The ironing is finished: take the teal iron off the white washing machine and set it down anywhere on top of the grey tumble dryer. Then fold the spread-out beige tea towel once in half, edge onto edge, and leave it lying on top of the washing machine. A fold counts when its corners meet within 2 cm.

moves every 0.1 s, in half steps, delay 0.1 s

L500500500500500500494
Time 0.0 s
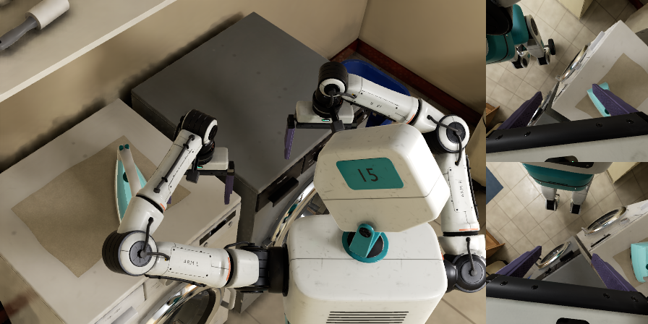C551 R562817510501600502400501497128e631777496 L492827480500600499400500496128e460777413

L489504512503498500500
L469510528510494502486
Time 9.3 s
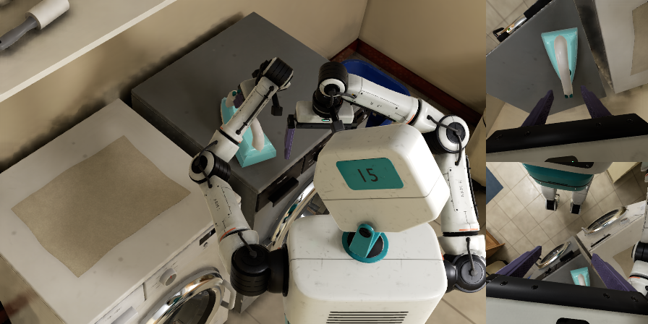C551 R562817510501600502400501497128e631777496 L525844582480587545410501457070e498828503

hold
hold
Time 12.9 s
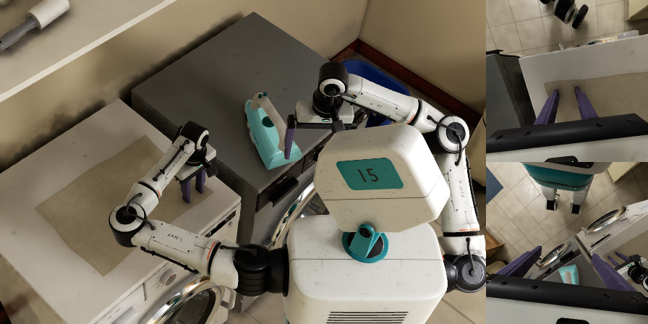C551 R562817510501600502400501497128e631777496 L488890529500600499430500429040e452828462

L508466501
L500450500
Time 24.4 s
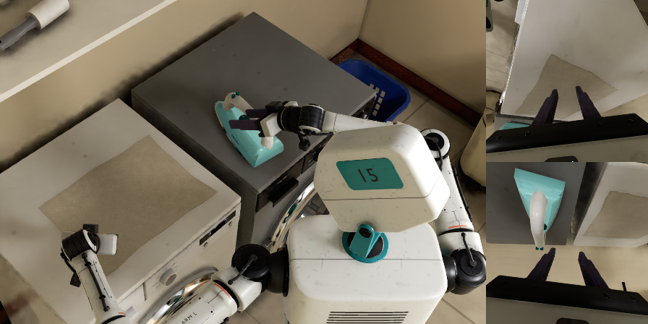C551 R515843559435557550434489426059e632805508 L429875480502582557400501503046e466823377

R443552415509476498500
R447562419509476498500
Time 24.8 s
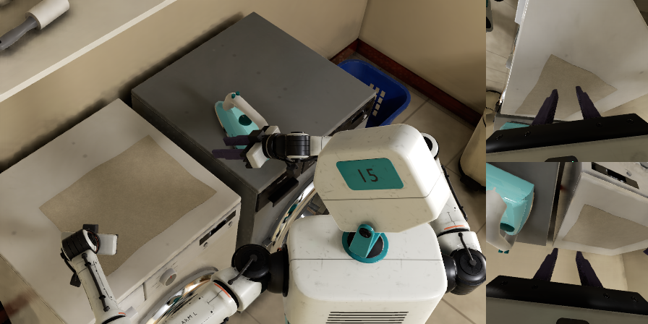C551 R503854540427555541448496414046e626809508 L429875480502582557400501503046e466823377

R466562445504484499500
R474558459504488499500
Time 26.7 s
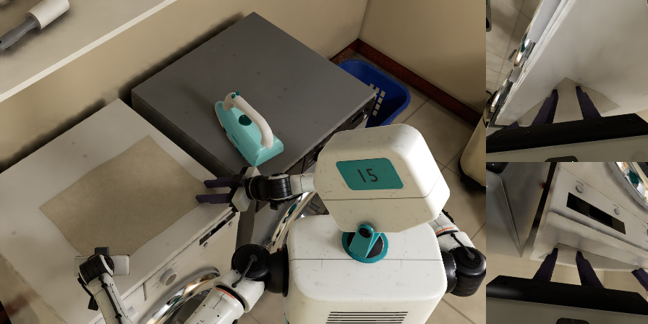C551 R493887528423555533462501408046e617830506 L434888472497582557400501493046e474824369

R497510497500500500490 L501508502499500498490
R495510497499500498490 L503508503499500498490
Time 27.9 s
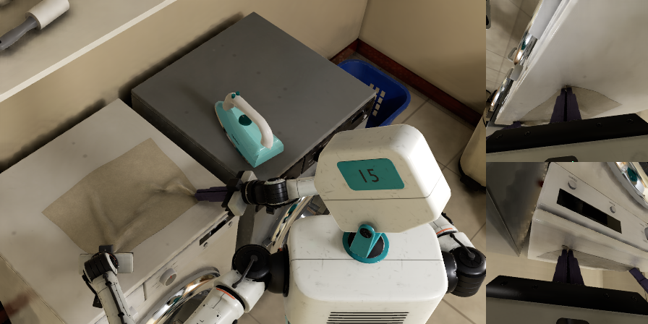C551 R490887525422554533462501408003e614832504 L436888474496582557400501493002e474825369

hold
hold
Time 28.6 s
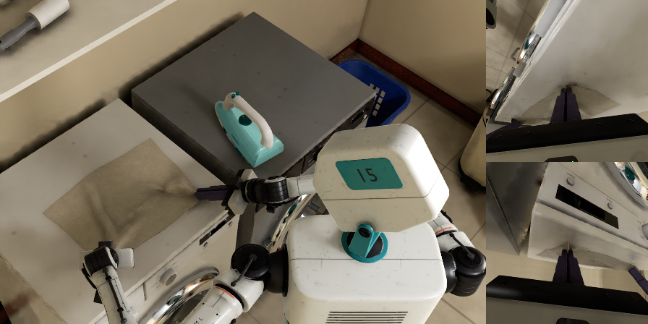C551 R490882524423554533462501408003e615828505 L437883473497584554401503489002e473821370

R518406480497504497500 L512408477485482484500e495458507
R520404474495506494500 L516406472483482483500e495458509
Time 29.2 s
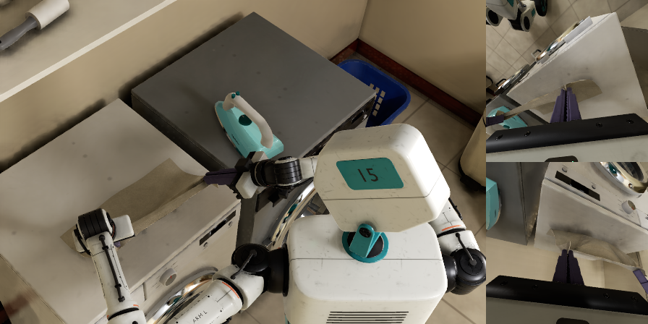C551 R497852515428559536456500410003e619806505 L441853465504593538407517468002e471808373

R521404465495508491500 L520410461482482481500
R522408464495508491500 L521412460482480481500
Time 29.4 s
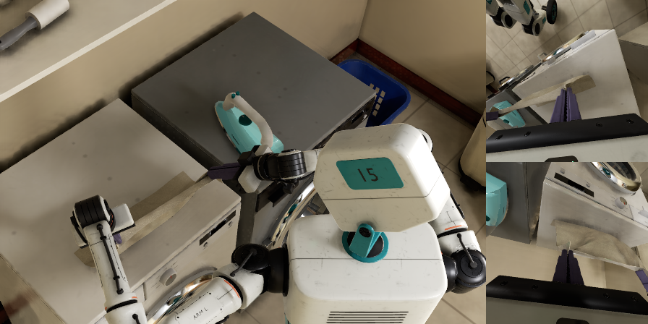C551 R499841512431562537453500412003e619798503 L443843461508595532411521460002e470803375

R527416463495508491500 L523418458482480481500
R531432459497508493500 L529432456483482483500
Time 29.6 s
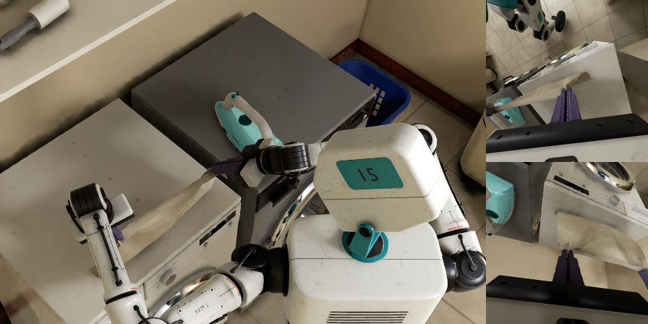C551 R501830508434565538450500413003e619791500 L446833457512596526416524452002e471797377

R539468456 L539466450486486486500
R542504453500502497500 L547500446488488489500
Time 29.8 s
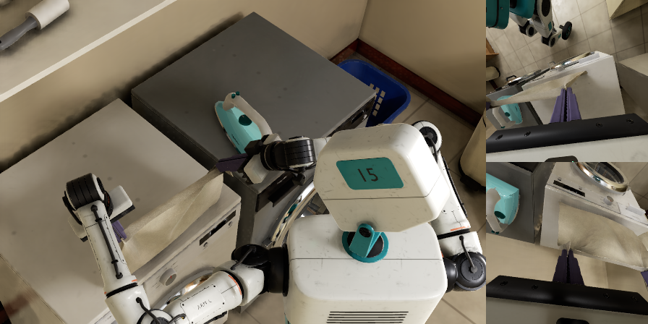C551 R505823503437568539448500415003e619785498 L449825452517596521421526444002e472792378

R530532470 L534530462492492494500
R511546488500500500500 L513548484495496497500
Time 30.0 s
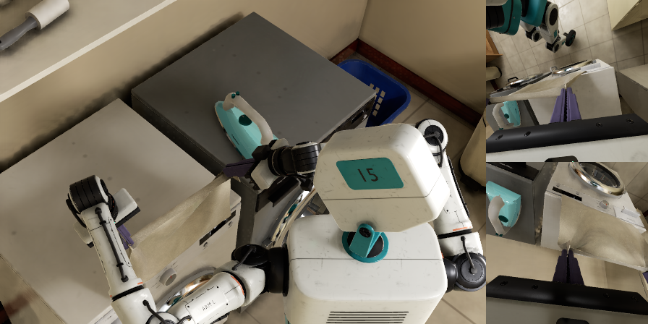C551 R509823498438568539447501415003e622783498 L454825446520596518425526440002e476791375

R487550513 L488548510
R471540531501500502500 L470538530
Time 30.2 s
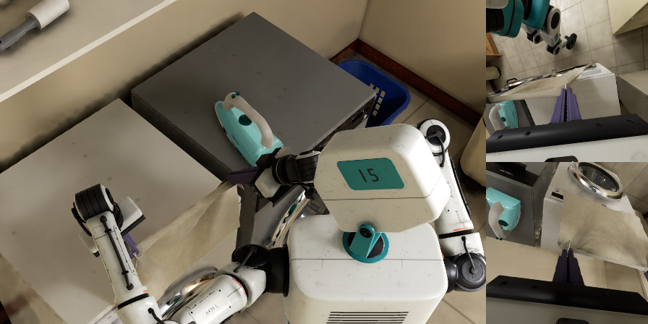C551 R511827496438568539447501415003e623785499 L456830444521596516426526438002e477793372

R460526546503500503500 L459528544
R455516555503500507500 L453518554
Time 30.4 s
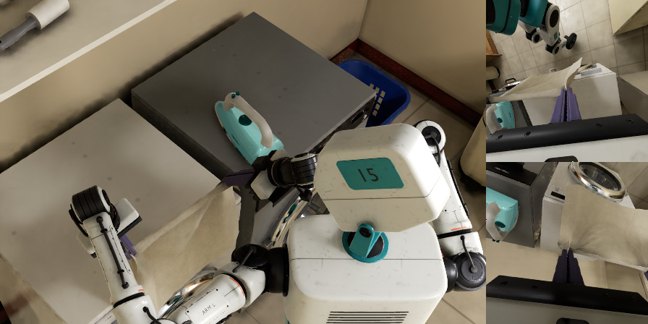C551 R508832499438567539447501415003e621787499 L453834447521596516426526438002e475794374

R455512562506500511500 L451514560
R457512568509500514500 L452514568
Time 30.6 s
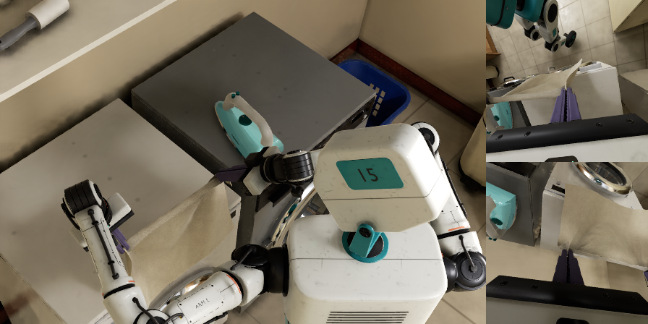C551 R503834505436566540447500415003e618790500 L448836453521596516426526438002e470794379

R459514577512500518500 L457516574
R460516581515500521500 L461518578
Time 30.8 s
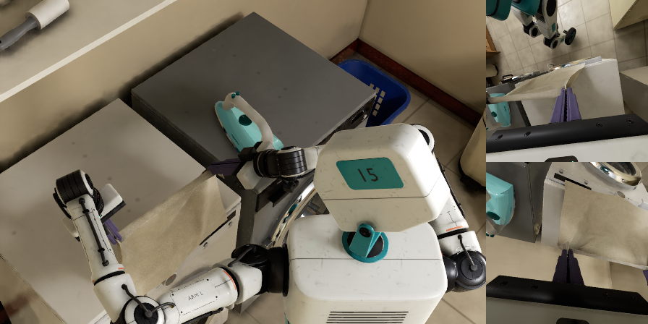C551 R498835512433561542447500415003e617793501 L442838460522596515426526438002e464793386

R464522579513500523500 L461524578
R467528576513498523500 L464528576
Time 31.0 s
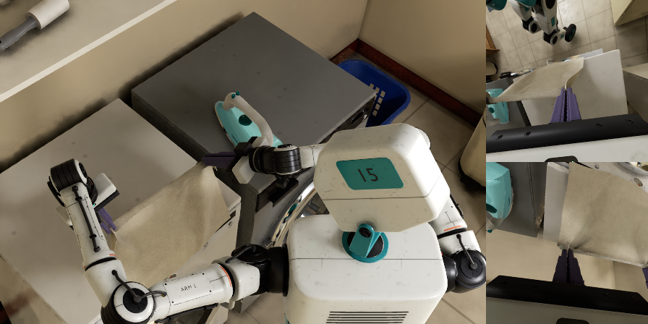C551 R494837521429554545447501415003e616798502 L438840469522596515426526438002e459794394

R471532572512498521500 L467532571
R478532565512498518500 L472534564
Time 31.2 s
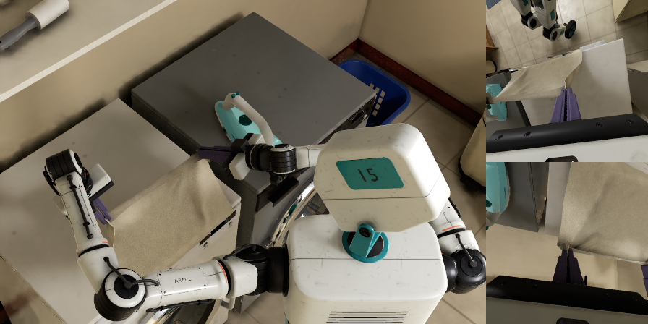C551 R490840529424546546448500415003e616804504 L434843477522596515426526438002e454796401

R482528551510498515500 L478530549
R488524539507498512500 L485522535
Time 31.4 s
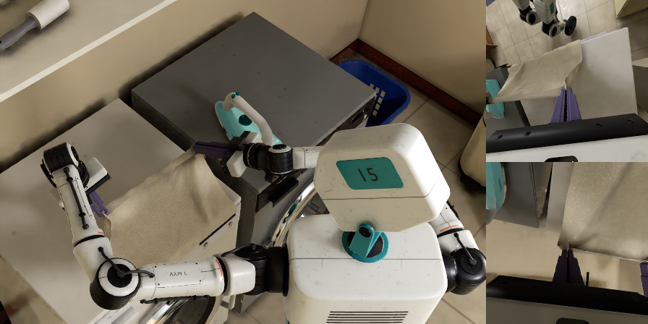C551 R487844536421539547449500414003e616811505 L431847484522596515426526438002e451798408

R495512522 L492510519
hold
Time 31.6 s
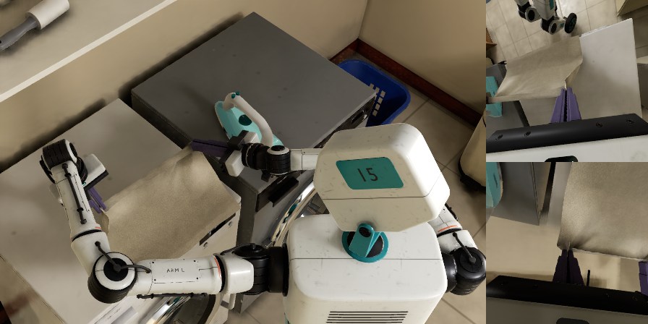C551 R486847540419534547450500414003e615816505 L429850488522596515426526438002e449800412

hold
L499498498
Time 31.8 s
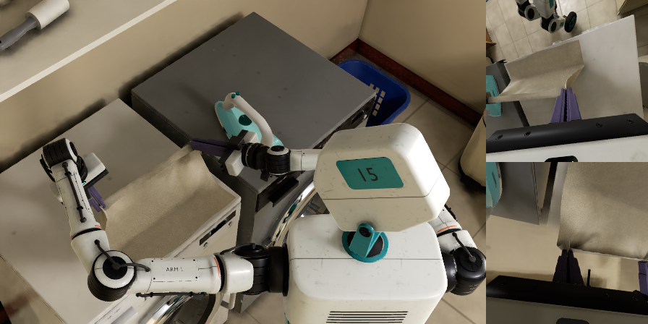C551 R486847541418533547450500413003e615817505 L429850489521596515426526438002e449801413

hold
hold
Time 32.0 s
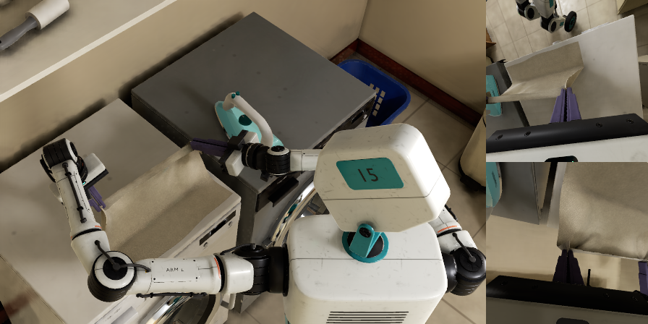C551 R486847541418533547450500413003e615817505 L429850489521596516426526438002e449801412

hold
hold
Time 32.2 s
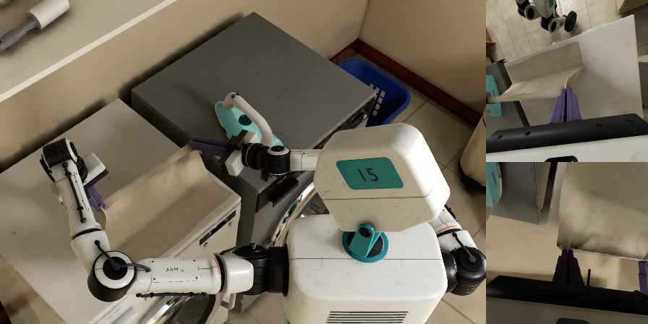C551 R486847541418533547450500414003e615817505 L429850489521596516426526438002e449801412

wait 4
R502528496500498497500 L504524492505504509500
R502554490498498494500 L510550484511508520500
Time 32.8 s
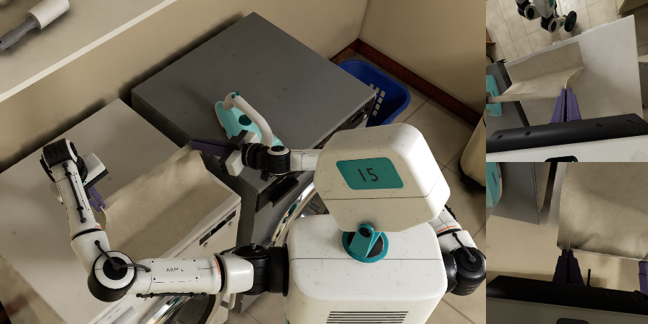C551 R486847541418533547450500414003e615817505 L429850489521596516426526438002e449801412

R507560484493496488500 L519556476515514524500
R514556479489494480500 L523552474517522525500
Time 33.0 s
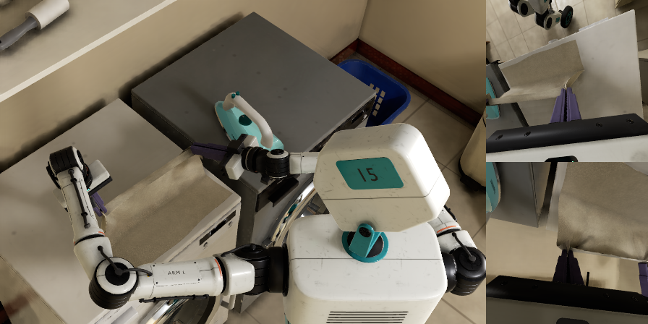C551 R486853540419535546451500413003e615819505 L430855488515597519423523441002e452799406

R521548475488494476500 L525548474517526525500
R524544473488494476500 L528544474517528525500
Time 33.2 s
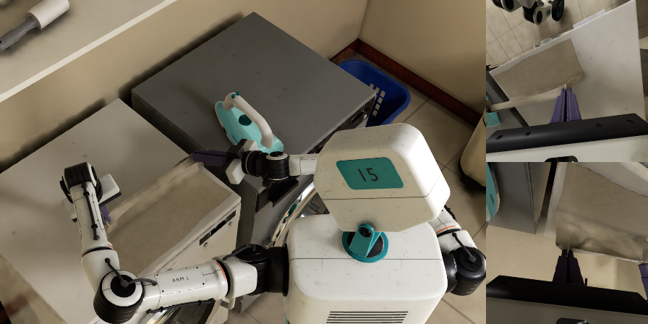C551 R487859538420542543453500412003e615817505 L433861485507597524416519449002e455798398

R530546473488492476500 L533546473518530522500
R531550472490492478500 L536548471518530519500
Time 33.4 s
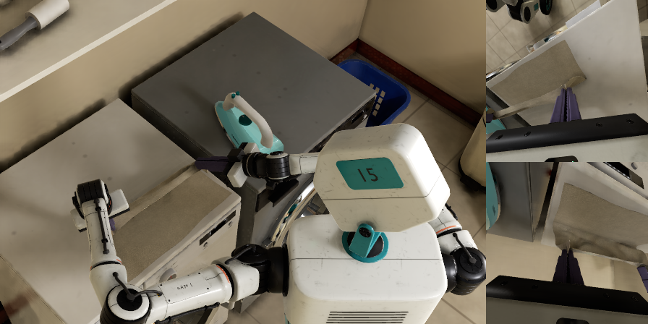C551 R490864535423551539455500411003e614813505 L436866482501595530410514459002e460797390

R532552469492494481500 L539550468517530517500
R532552469493496482500 L537548470515530516500
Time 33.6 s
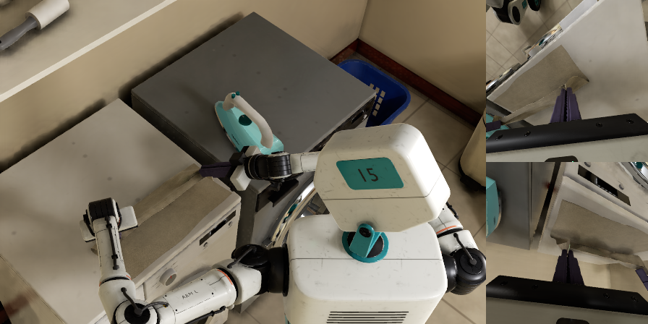C551 R493869532427558535458500409003e615810504 L440871479498593537405510470002e465799382

R527542476493496485500 L531540475513524513500
R520532481494496489500 L523532481509518511500
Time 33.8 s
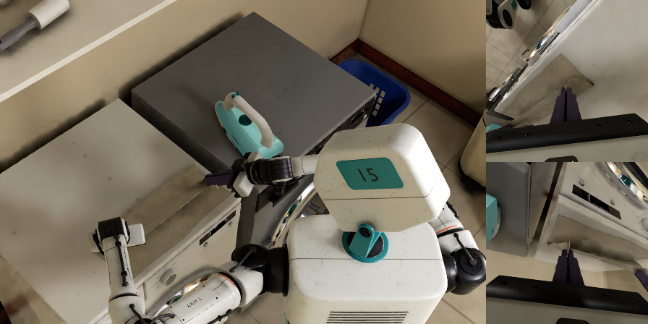C551 R497875528430564532459501409003e615810505 L444877475496590543402505482002e470801376

R511518488498498494500 L512518490505510506500
hold
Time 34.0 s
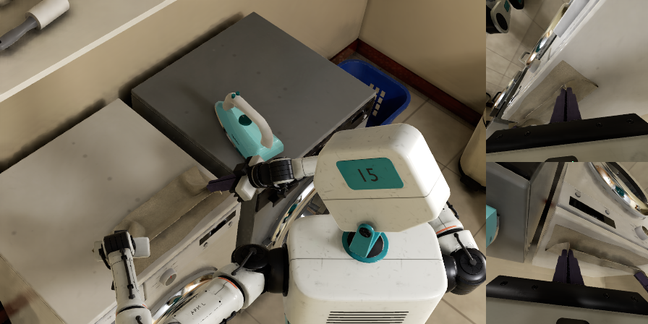C551 R499879526432567529461500408003e616810505 L446880473496588547401501489002e473803372

hold
hold
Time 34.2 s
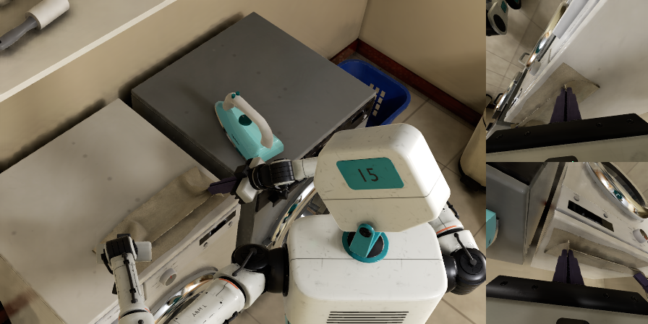C551 R500879526433568529461501408003e616810505 L447881473496588548400501490002e474804371

hold
R504512492 L508512491
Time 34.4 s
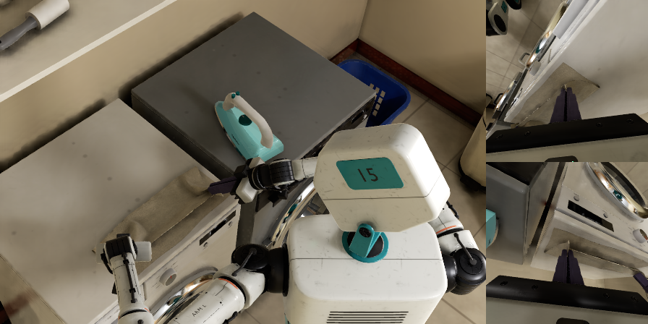C551 R499879526433568529461501408003e616810505 L447881473496588548400501490002e474804371

R509526485500498500500 L516524482500498500500
R509528485 L516526485
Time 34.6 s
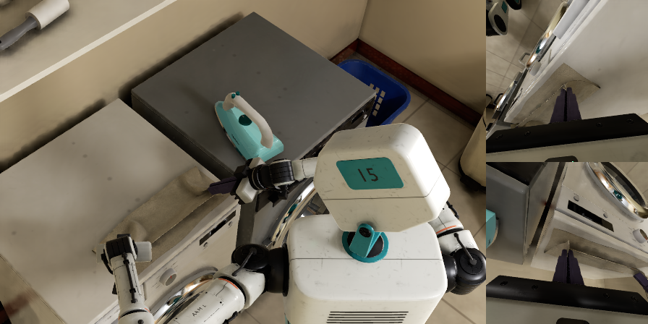C551 R500880525433568529461501408003e616810505 L448882472496588548401501490002e474804371

R504524489500498500500 L512522493
R499522493 L507522499
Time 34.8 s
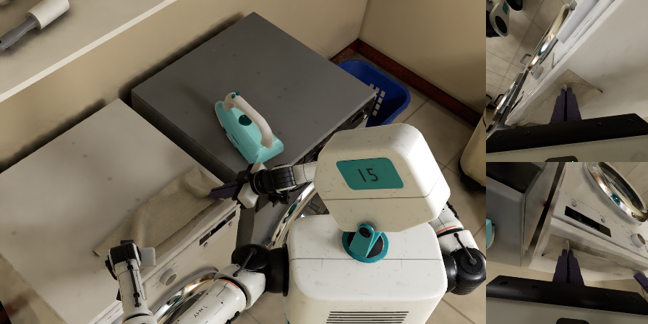C551 R501883524433568529462501408003e616812505 L449885470495588548401501489002e476804370

R498518494500500500509 L504518502500498500510
R500510500 L500510500
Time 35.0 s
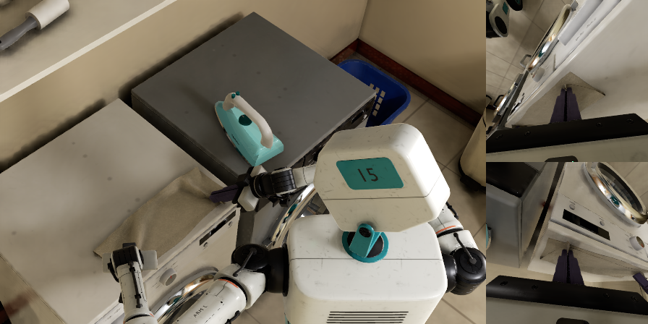C551 R501886523432568528462501407003e616813505 L450887470495588548401501489002e476804370

R503506503500500500521 L498504494499500498522
R506506508 L494504492
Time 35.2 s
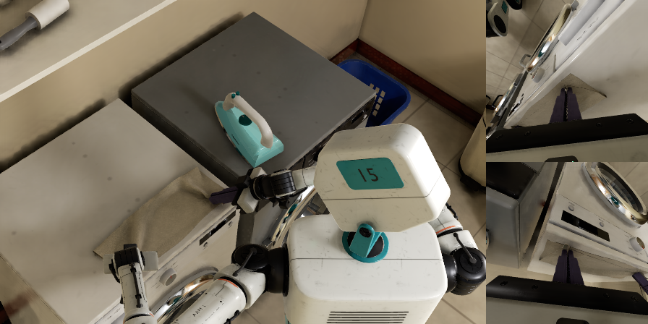C551 R501887522432568529462501408003e616814505 L451888470495588548401500488012e475804370

R508506509499500498523 L492504491498500501512
R510506510 L491504489
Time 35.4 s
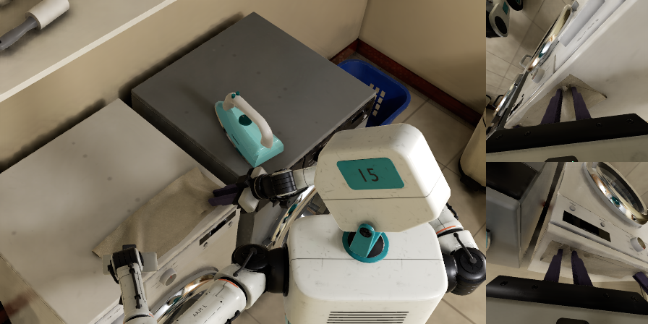C551 R501887523432567529462501408024e617814506 L450888470496588548401501489024e476804370

R510506510499500498512 L491504489499500498512
R512506511 L490504490
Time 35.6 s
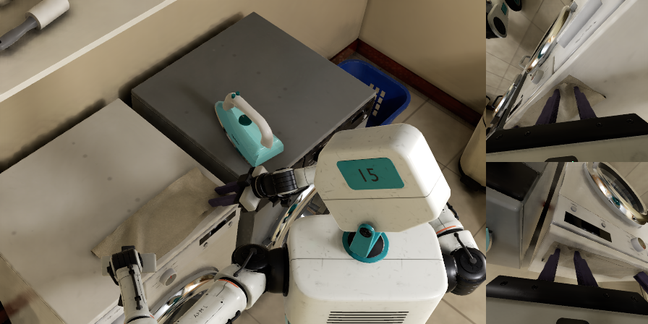C551 R502887524432568528462500407036e617814506 L449888469495588548401500488036e476804369

R509506511500500497507 L491504489498500501506
R510506512 L491504489498500501500e503488503
